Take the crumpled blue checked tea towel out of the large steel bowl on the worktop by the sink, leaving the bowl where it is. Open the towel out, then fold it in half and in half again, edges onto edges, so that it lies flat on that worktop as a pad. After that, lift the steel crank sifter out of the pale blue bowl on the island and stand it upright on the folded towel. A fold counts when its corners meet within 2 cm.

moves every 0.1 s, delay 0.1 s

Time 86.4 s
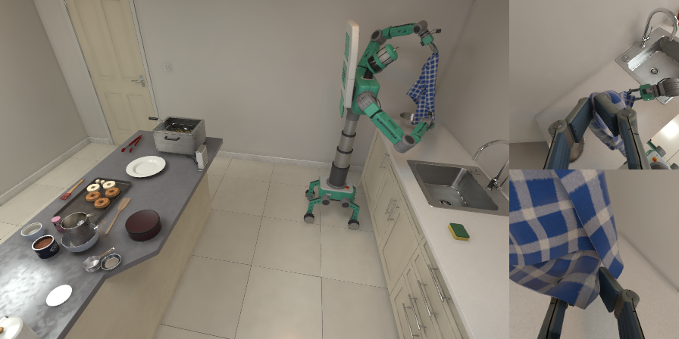C536 R849726715564544563570498429003e750710623 L838605771555571456437500422004e768596865

R471476458490496510500 L487516527507502508500e516516517
R469475461490496510500 L486519527507502509500e511513515
R467474464490496510500 L485521526507501510500e505509513
R463472471490496510500 L481526524508500510500e501507511
R459470478489496510500 L477530522509499511500e506510511
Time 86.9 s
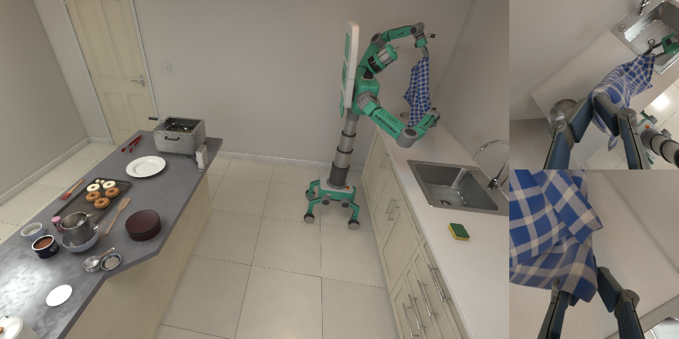C536 R833714694551565556575499434003e739693611 L832615784542583463435499424004e771602875

R456469483488496510500 L475533521510499512500e510512511
R456469485488496510500 L475533522510499512500e508510510
R455469486488496510500 L475535522510498512500e503508509
R454468486488496510500 L474534522510498513500
R454468486488496509500 L474534521510498513500
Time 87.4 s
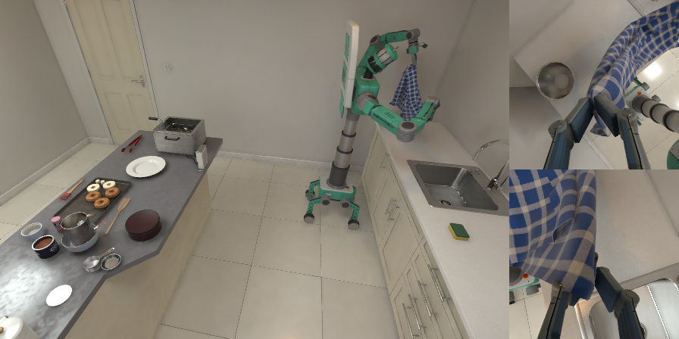C536 R810699685536583543579498439003e732679606 L819634795524595479437499422004e773608881

R454467485488497509500e493480497 L474533521509499512500
R455468485488497510500e494478499 L474534521509499512500
R455468486488496510500e493473499 L475534522510498512500
R455467486488496510500e490469499 L475534522510498513500
R454467485488497509500e489471500 L475533521510499512500
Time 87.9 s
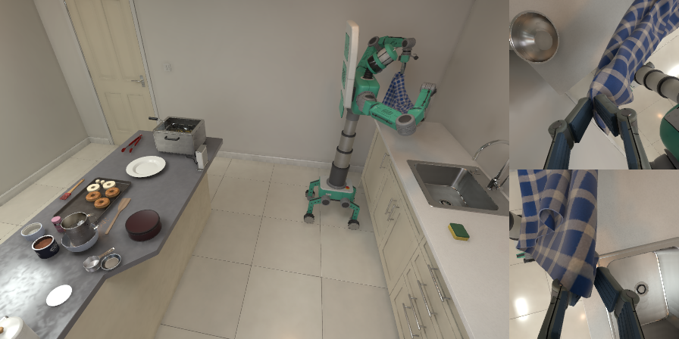C536 R787683676520595526583498444003e726666604 L806652805503600497439499420004e773612886

R456468486488497509500e490472501 L475532521509499512500
R459471488489497509500e490475501 L477530519508499511500
R469477491492497507500e494482502 L482522515507499508500
R479484494495498505500e496488502 L488514510505499505500
R490492497497499503500 L494506505
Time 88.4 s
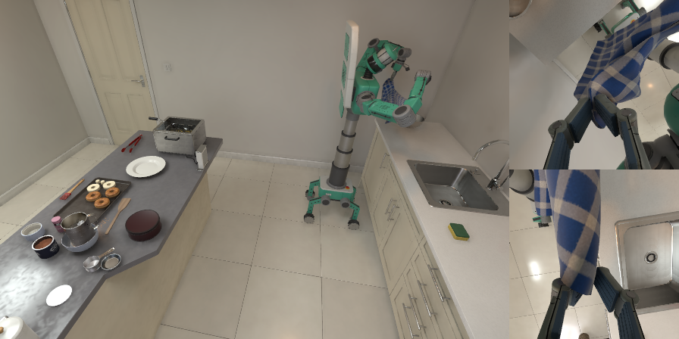C536 R767670670507599509585499448003e720656604 L795668814485598511441500419004e775615888

hold
R499498501 L499499501500500501500
hold
hold
hold
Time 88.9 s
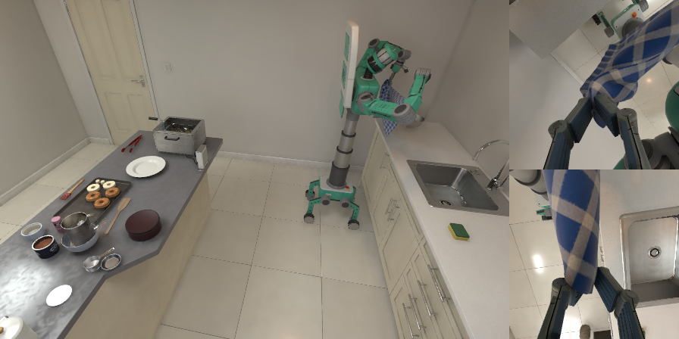C536 R766669669505600507586500448003e720655605 L794669815483598512441499419004e775615889

hold
R499498502 L500499501
hold
hold
L499499502
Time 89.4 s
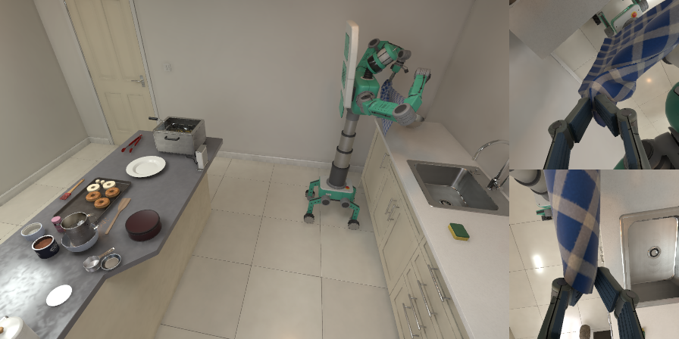C536 R766669669505600507586500448003e720655605 L795669815483598512441499419004e775615888

hold
hold
hold
hold
hold
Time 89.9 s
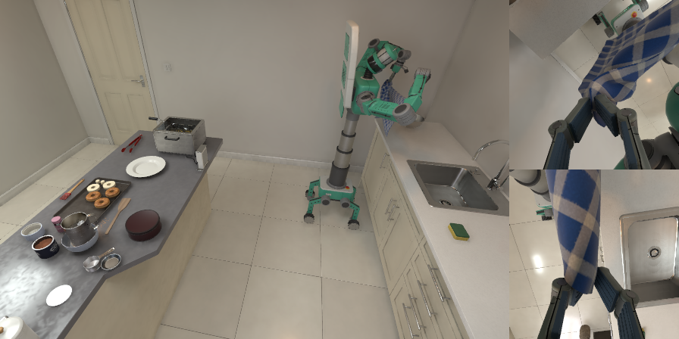C536 R766669669505600507586500448003e720655605 L795669815483598512441499419004e775615889

hold
hold
hold
hold
hold
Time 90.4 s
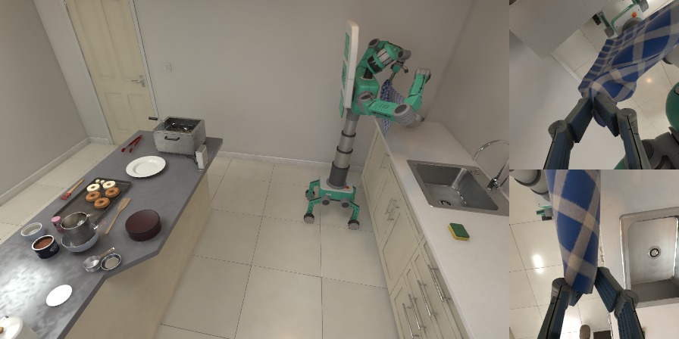C536 R766669669505600507586500448003e720655605 L795669815483598512441499419004e775615889

hold
hold
hold
hold
hold
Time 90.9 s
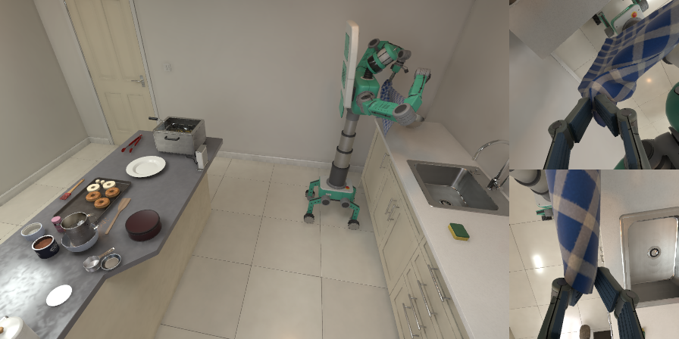C536 R766669669505600507586500448003e720655605 L795669815483598512441499419004e775615889

hold
hold
hold
R499505501 L499505501
R499512501 L499513500
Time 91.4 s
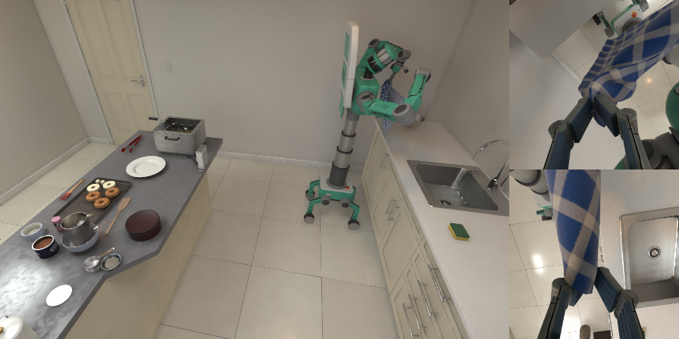C536 R766669669505600507586500448003e720655605 L795669815483598512441499419004e775615889

R500523500 L500523500
R501531498 L501531500e513510499
R501537498 L501538499e515512498
R501539498 L501540499e516511497
R500540498 L501540499e516510495
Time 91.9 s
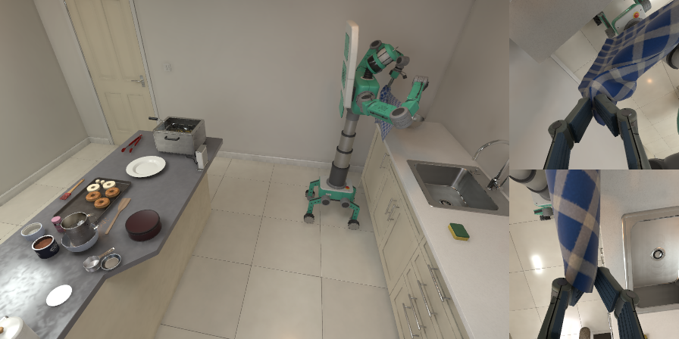C536 R767685668504600507586500448003e715662602 L795685814483598512441499419004e781620888

R500540498 L500540499500500499500e516510494
R500541498 L500540500e517511493
R501539498 L502539499e517511492
R506536498 L506536498499500499500e517511491
R512531497501500499500 L512532496498500497500e516511492
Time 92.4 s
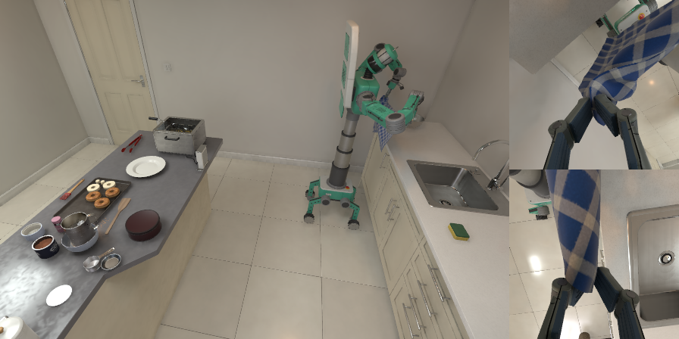C536 R768707666504600507586500448003e709669601 L797707813483598512441500419004e790625884

R522523496502500499500 L522523494496500495500
R531516496502500499500 L531517493495500493500
R537512496502500498500 L537512491494500492500
R539510495502500498500 L539511490494500491500e510509495
R539509495502500498500 L539510490494500491500e510510495
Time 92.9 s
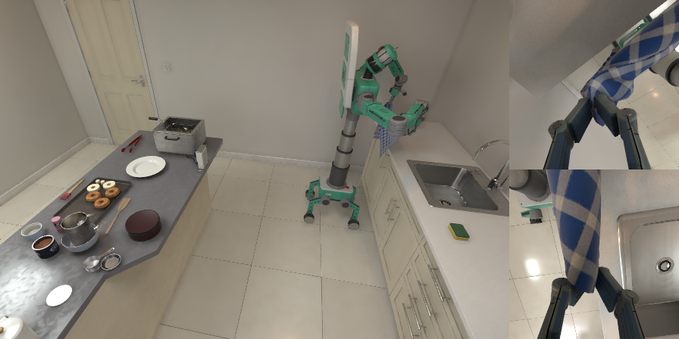C536 R783718664506599511586501448003e718671602 L811718808493600505441500419004e796630880

R539509495502500498500 L538509490494500491500e510510494
R539509495502500497500 L539509490494500492500e511510493
R540509495502501496500 L539510490495500493500e512509490
R540510496500502496500 L538511489496499494500e514509486
R539511497499502496500 L538511488497498495500e515510483
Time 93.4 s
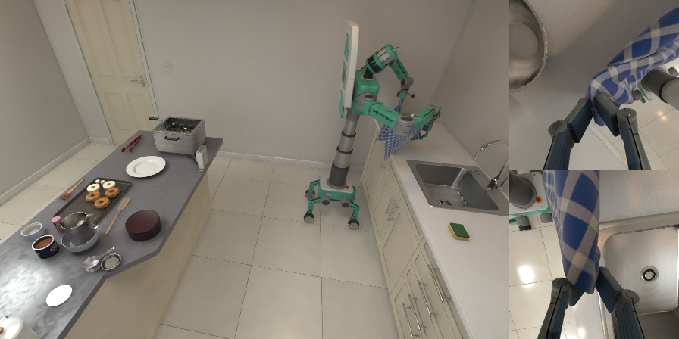C536 R804725661509598515585500448003e730673605 L832724802506600496441500419004e802635876

R539511498499502495500 L538511488498497496500e516511481
R539511498499503494500 L537511488498497496500e516513480
R540510498498503494500 L537511487498497496500
R539511498498503495500e526509512 L537511487498497497500
R539511497498503495500e527511514 L537511487498497497500
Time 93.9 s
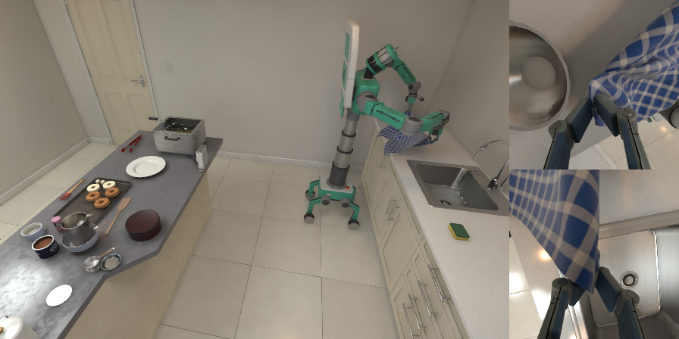C536 R825732659517598512583492444003e743676610 L852732795512599493445501416004e810641865

R539511497499503495500 L537512488498497497500
R540510498499503495500 L537511488498497496500e514519477
R539512498498503495500 L537512488498497496500e513524477
R539511498498503494500 L537511487498497497500
R540510498498503494500 L537511487498497497500
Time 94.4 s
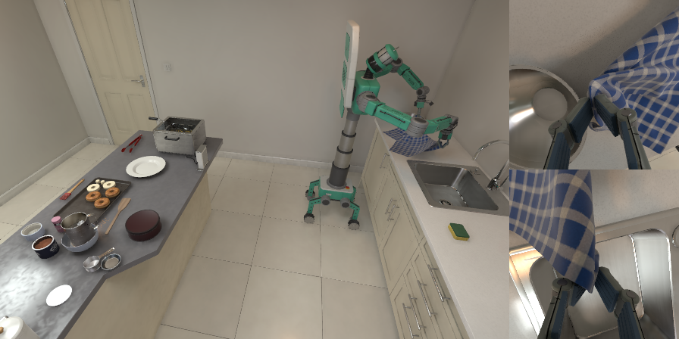C536 R846740657525597508579485441003e756681618 L872739788517598491450501414004e817650854

R540510498498503495500 L536511488498497497500
R539510498498503495500 L537511488498497496500
R537510498499502495500e526511525 L536510488498497496500e508529471
R534509499499502495500e524512525 L532509488498497497500e507531471
R526506500499502496500e519509522 L524507492498497498500
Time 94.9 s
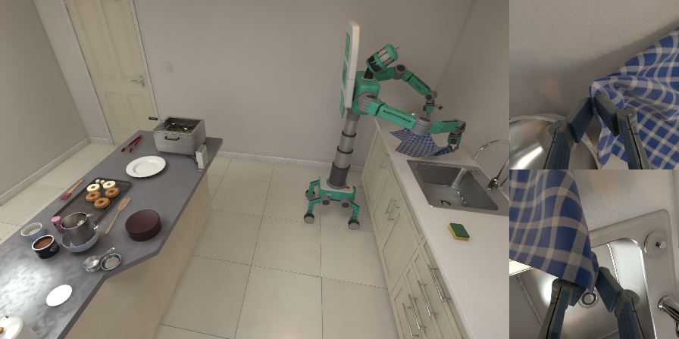C536 R867747655532595505575478438003e769685630 L892746782522597490454501411004e822663840

R518501500499502497500e516505518 L515503495499498498500
R508498501 L507500498
hold
hold
R499498501500500499500
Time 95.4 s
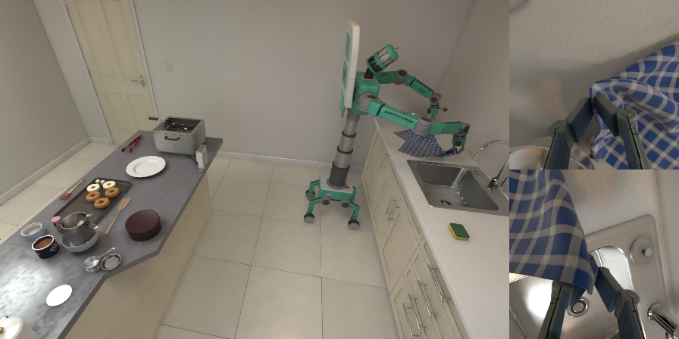C536 R873749654535594504573475437003e772686633 L898748779523597489456501410004e822666835

R499498501
hold
hold
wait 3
L499504500
L500511499500500500496
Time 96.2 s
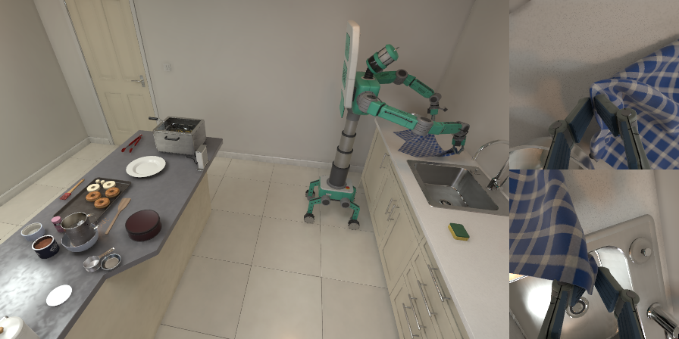C536 R873749654536593504573475436003e771686633 L899748779524597489456501410004e822667835

L501522497
L503527496499500499509
L501526495
L500518496500500500520
L497507498
